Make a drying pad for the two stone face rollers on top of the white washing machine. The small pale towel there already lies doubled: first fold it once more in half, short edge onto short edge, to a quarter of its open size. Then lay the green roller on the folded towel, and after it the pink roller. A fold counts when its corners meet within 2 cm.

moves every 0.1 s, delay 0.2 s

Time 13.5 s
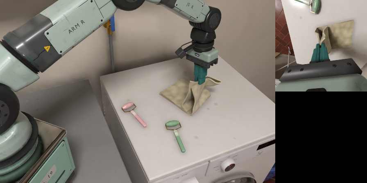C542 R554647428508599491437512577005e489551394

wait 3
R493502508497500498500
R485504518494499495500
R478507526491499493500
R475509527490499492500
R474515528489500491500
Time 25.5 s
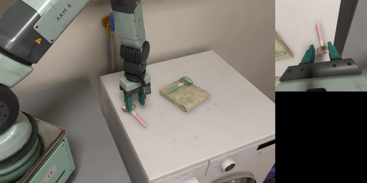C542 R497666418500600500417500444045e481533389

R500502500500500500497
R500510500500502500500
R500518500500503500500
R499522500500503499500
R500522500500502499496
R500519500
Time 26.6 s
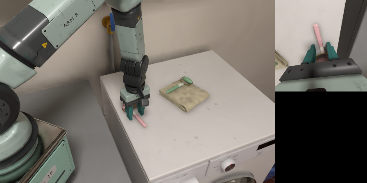C542 R497679418500600500415500448038e483543395

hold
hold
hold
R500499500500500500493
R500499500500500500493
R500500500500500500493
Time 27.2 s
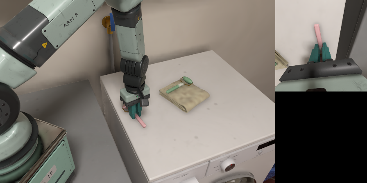C542 R497679418500600500415500448013e483543395

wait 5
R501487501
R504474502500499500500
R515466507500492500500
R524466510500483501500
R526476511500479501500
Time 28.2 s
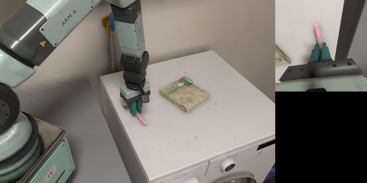C542 R497673418501600500415500447013e482538393

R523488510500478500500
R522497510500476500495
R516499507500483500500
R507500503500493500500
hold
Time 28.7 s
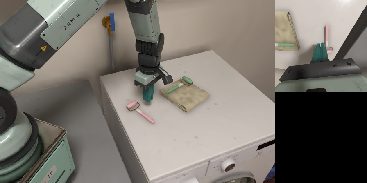C542 R510663424500600500440500420002e488536383

hold
R495502498500504500531
R489504495500509500540
R484506494500513500540
R483507493500515500540
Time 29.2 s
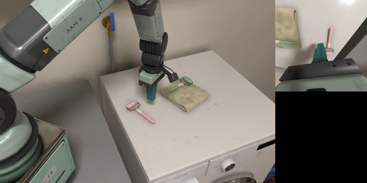C542 R511663424500600499443500418000e489537383

R486506494500512500532
R490504496500508500500
R496502498
hold
R500500500500500500500
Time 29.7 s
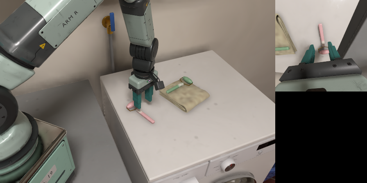C542 R503666421500600500427500432045e485535387

hold
R499501500500501500497
R498509500500503500500
R497518500500504500500
R497524500500504500500
R499523500500502500496
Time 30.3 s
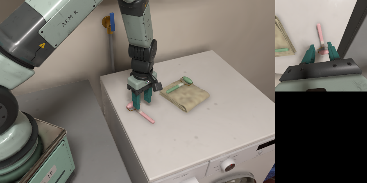C542 R503667421500600500425500434042e485536388

R499519500
R500513500
R500507500
hold
hold
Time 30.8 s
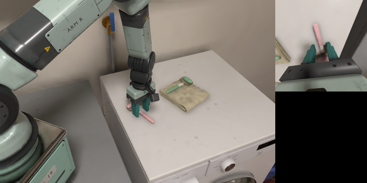C542 R502678421500600500423500436038e487544392

R500500500500500500474
hold
hold
hold
R500499500500500500493
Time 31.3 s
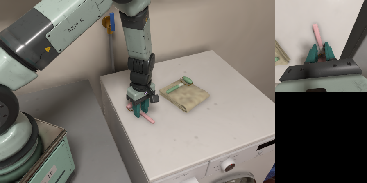C542 R502679421500600500423500436020e487545393

R500499500500500500493
R500500500500500500493
hold
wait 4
R502487501
R505473502500499500500
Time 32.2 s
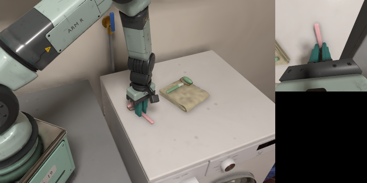C542 R502679421500600500423500436013e487545393

R515465507500492500500
R525466511500484500500
R528475511500479500500
R523488509500477500500
R521497509500476500500
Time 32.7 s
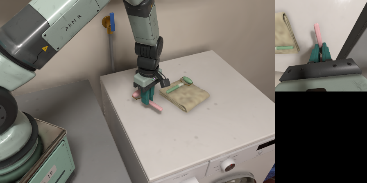C542 R508666424500600500431500428013e488538386

R524500510501474500500
R524500510501474500500
R525500511500474500500
R525500511500474500500
R525500510500475500500
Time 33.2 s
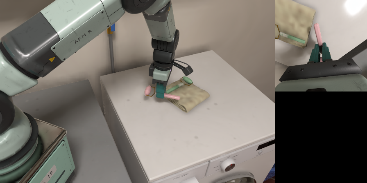C542 R522662429500600500475500403013e496544380

R525500511501475500500
R525500511501475500500
R525500510500474499500
R525500510500474499500
R524500511500474500500
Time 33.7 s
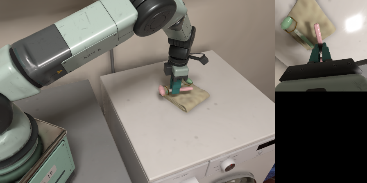C542 R535663435500600500521500402013e502555377

R524501511500475500500
R523507510500479500500
R520514508500485500500
R514518506501492500500
R508519504
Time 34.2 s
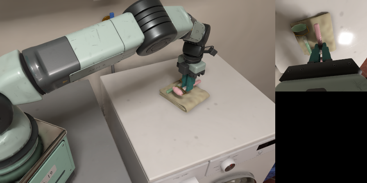C542 R548664440500600499560500420013e505569380

R504517502
R502513501500500499515
R501507500
R500502500
hold
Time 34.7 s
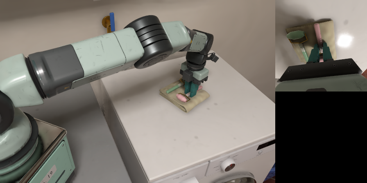C542 R551672442500600500564500423017e504581384

hold
hold
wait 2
R500490500
R500479500500500500509
R500470500
